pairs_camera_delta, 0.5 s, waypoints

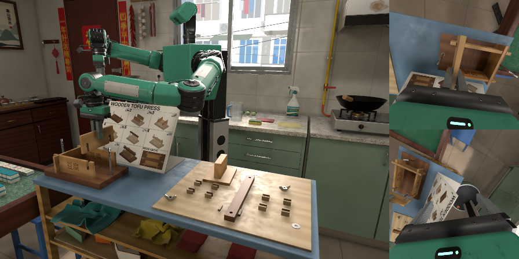R -468 -248 1268, -1 96 27, -21 -27 94, 110. L -380 24 990, 0 96 27, -92 -11 39, 9. Base. Camera 476, 0 -96 -27

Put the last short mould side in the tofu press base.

R: position x=+1 y=+0 z=+0 | L: position x=-1 y=+52 z=+18 rotation rx=-0.1 ry=-0.2 rz=+0.3 grip=-9 | base forward=+0 left=+0 turn_left=+0.0
